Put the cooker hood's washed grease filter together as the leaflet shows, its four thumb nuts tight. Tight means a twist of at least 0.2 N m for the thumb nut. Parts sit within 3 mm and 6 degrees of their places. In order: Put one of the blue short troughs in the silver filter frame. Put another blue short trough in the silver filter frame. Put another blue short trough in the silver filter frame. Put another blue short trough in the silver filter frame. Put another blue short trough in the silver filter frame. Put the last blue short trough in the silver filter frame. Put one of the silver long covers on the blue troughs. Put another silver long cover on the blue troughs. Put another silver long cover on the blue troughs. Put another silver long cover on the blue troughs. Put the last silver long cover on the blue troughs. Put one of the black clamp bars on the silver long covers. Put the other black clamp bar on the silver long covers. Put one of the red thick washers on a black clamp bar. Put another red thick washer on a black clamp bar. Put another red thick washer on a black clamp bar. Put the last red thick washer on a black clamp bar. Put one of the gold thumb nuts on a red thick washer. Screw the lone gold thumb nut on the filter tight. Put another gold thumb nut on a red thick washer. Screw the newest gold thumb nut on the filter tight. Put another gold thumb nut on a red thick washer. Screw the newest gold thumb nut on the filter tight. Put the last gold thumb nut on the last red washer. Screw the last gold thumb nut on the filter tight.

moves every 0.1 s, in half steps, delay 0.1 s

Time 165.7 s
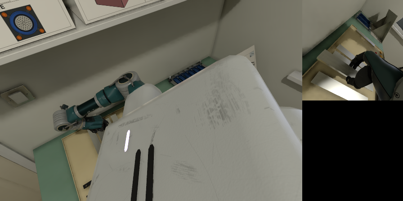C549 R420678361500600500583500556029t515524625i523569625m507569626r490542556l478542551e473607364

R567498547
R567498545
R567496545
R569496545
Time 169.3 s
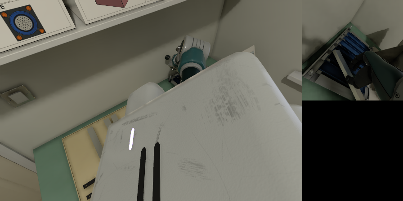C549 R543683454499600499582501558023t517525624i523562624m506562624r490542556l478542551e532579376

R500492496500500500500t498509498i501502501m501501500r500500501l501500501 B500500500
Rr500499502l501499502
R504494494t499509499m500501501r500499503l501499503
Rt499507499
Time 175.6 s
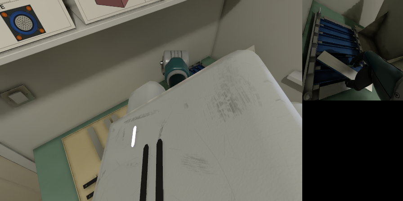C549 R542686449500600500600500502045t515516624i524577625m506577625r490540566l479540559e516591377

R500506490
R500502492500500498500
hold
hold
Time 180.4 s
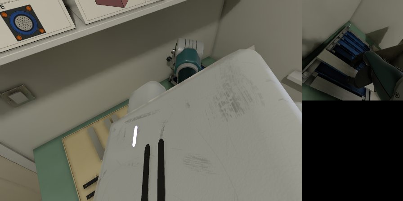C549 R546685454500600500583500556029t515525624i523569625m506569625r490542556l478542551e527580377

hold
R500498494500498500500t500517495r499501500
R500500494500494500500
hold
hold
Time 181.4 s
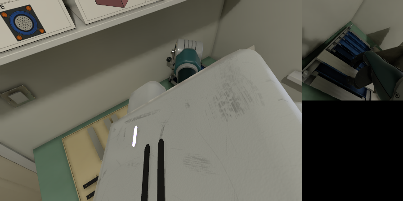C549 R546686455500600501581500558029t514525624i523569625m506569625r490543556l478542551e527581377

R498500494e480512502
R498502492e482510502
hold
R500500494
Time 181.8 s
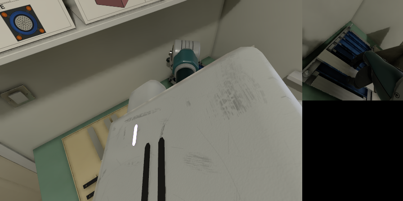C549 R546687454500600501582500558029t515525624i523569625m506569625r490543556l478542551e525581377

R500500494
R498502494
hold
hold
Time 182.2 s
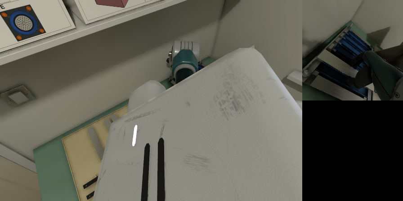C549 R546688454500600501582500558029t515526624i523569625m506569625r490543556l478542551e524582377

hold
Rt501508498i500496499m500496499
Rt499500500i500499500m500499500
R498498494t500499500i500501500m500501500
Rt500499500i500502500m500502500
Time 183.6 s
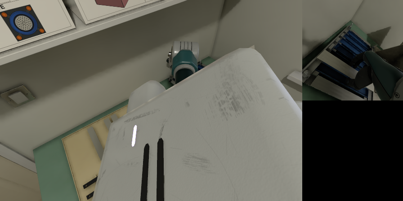C549 R546688455500600501581500558037t515521624i524573625m506574626r490541562l479539556e524582377

Rr500500502l500500502
Rr500500502l500500502
R498494492
R496488492
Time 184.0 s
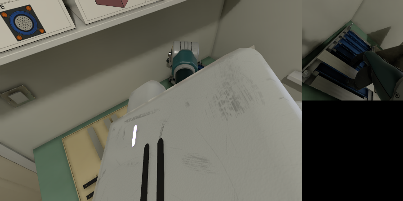C549 R546688455500600501581500558037t515521624i524573625m506574626r490540566l479539559e524582377

R498482494
R500476494
R500472492
R498472492e500484498
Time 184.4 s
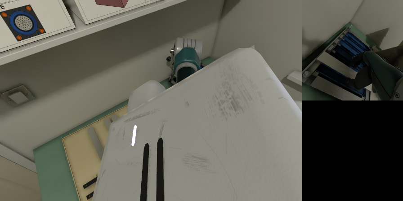C549 R546684454500600501581500558037t515521624i524573625m506574626r490540566l479539560e526579377

R498480494e496494500
R498490496
hold
hold
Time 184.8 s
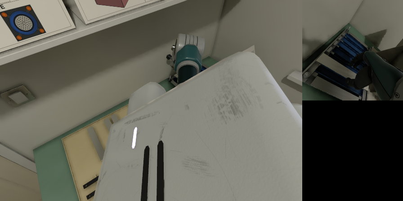C549 R545681454500600501581500558037t515521624i524573625m506574626r490540566l479539560e527576376

hold
R490488486t500496500i500504500m500504500
R478478476
R461476461
R443482447498502500500
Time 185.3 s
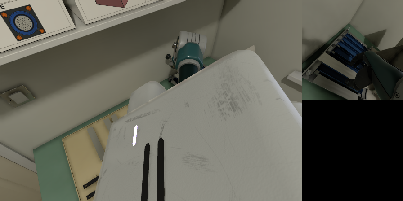C549 R543679452500600501581500558043t514518624i524576625m506577626r490540566l479539560e528573376

R431486441
R427490441
R427496441
R425498441e500500500
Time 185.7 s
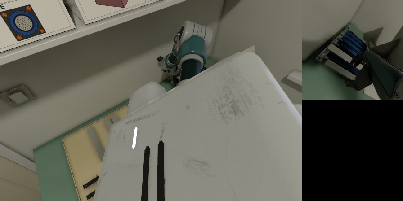C549 R530676441500600500582500557045t514517624i524577625m506578626r490540566l479539560e530565374

R425498441498502500500
R427496441
R429500439
R427504439
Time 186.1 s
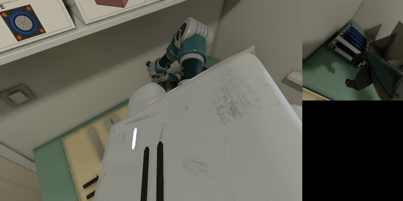C549 R514675429500600500583500556045t514517624i524577625m506578626r490540566l479539560e529564374

R425506441
R425504443
R429502443
R431500439
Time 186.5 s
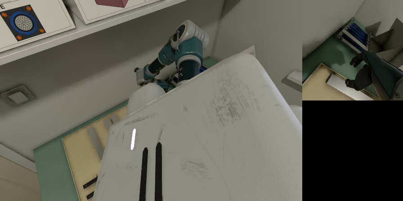C549 R498676417500600500583500557045t514517624i524577625m506578626r490540566l479539560e527567375

R433500439
R433502439
R431504439
R427504437
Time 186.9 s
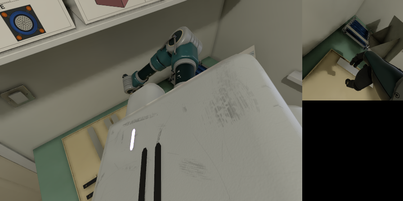C549 R483676405500600500583500556045t514517624i524577625m506578626r490540566l479539560e523573376

R429504437
R431506437500502500500
R433504439
R431502439
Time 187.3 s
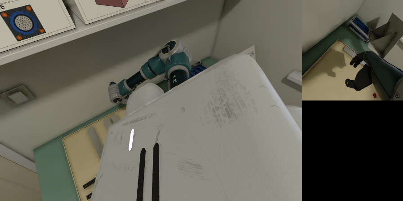C549 R468677392500600500583500556045t514517624i524577625m506578626r490540566l479539560e516585378

R431502439
R431502439e446554489
R433504441e442550485
R433504441
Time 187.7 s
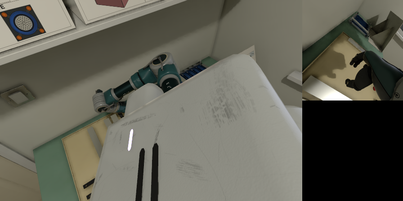C549 R453678380500600499583500556045t514517624i524577625m506578626r490540566l479539560e505597376

R433504441
R431502441
R429502439e429536469
R429502439e423518467
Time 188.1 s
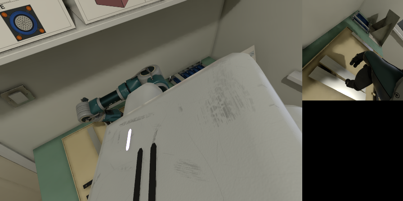C549 R438679368501600499583500556045t514517624i524577625m506578626r490540566l479539560e492608371

R431502439e421502465
R433504439e421492461
R437510441e423492459
R445516447e431494457
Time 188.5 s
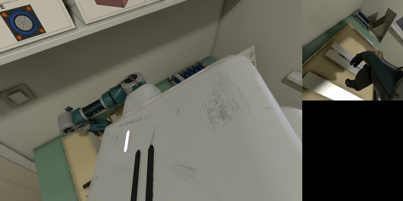C549 R422680355501600500583500556045t514517624i524577625m506578626r490540566l479539560e475609364

R461520463e449494465
R478518478e468492477
R494510490e484496488
R500502496e494500496
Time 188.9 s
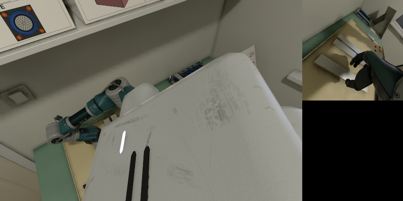C549 R413684347501600500583500556045t514517624i524577625m506578626r490540566l479539560e464608357

hold
hold
hold
hold
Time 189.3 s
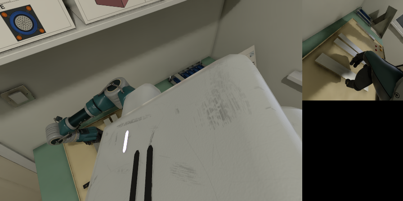C549 R412685347500600499583500556045t514517624i524577625m506578626r490540566l479539560e463608356

R504498500
R504498502
R504498502
hold
hold
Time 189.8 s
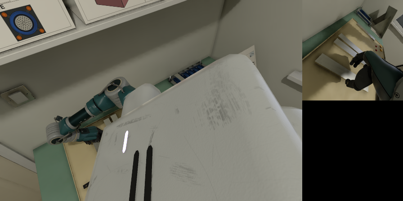C549 R413685348500600499583500556045t514517624i524577625m506578626r490540566l479539560e464607357

R502502496
R502508496
R500514496
R498516498
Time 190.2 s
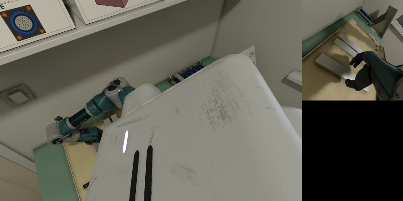C549 R413685347500600499583500556045t514517624i524577625m506578626r490540566l479539560e463608357

R500518498502500500500
R502518500
R502514498
R500510498
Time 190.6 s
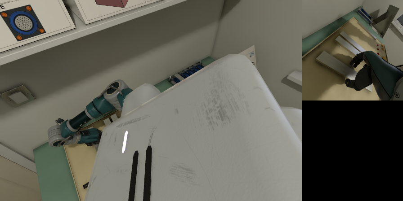C549 R412690347500600500583500556045t514517624i524577625m506578626r490540566l479539560e462610355

hold
hold
hold
Rt501507500i500494500m500494500
Rt501512500i500489500m500488500
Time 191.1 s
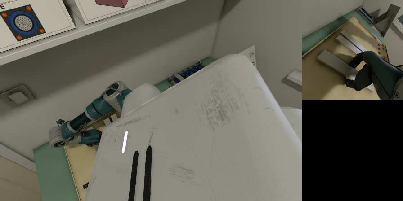C549 R412691347500600500583500556045t514517624i524577625m506578626r490540566l479539560e462610354

Rt501504500i500499500m500498500
Rt500508498i500497499m500497498r500500498l500500498
Rt501514496i499495498m500496497r500500497l501500497
Rt501516495i499492498m500493497
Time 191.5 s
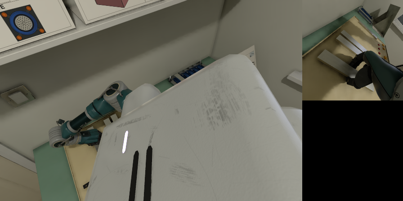C549 R412691347500600500583500556033t515524624i524572625m506572625r490540566l479539559e462610354

Rt501514496m500493498r500500497l501501497
Rt501514497i499492499m500492498r500500497
Rl500500498
Rr500500497l500500498
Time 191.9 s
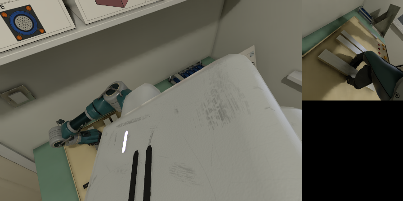C549 R412691347500600500583500556029t515526623i523571625m506571625r490541562l479540555e462610354

hold
Rm500493498r500501497l500501498
hold
R502494498
R502480498r500501498l500501499e500482500
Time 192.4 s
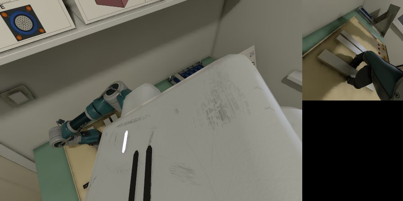C549 R412691347500600500583500556029t515526624i523570625m506570625r490541558l479540553e462610354

R502462498e500466500
R502450498e500456500
R504448498e500456502
R502454498e500460500
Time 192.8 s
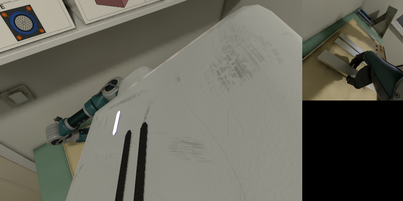C549 R412684347500600500583500556029t515526624i523570625m506570625r490542557l478541552e462604355

R502464498e498464498
R502478498e498472494
hold
hold
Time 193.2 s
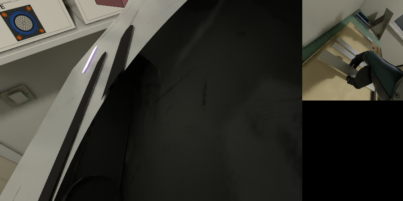C549 R412677347500600500583500556029t515526624i523570625m506570625r490542556l478541552e462596355

hold
hold
hold
B497498500
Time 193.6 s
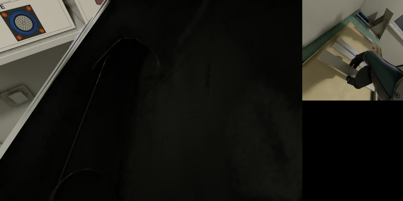C549 R412677347500600500583500556029t515526624i523570625m506570625r490542556l478541552e462596355

B489492500
B477483500
B465474500
B456468500
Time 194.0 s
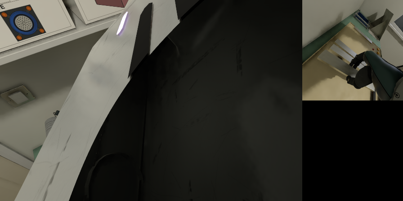C549 R418677351501600500583499556029t515526624i523570625m506570625r490542556l478541552e467596358

B451464500
B451464500
B454466500
B461471501
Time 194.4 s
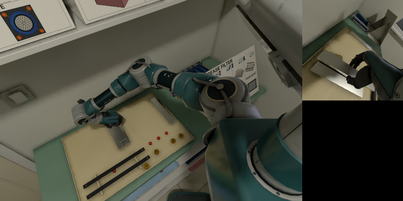C549 R440677367500600500583500556029t515526624i523570625m506570625r490542556l478541552e487596372

B470478501
B481487500
hold
hold
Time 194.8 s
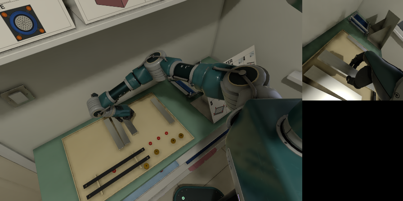C549 R452677375500600500583500556029t515526624i523570625m506570625r490542556l478541552e500596381

hold
hold
hold
hold
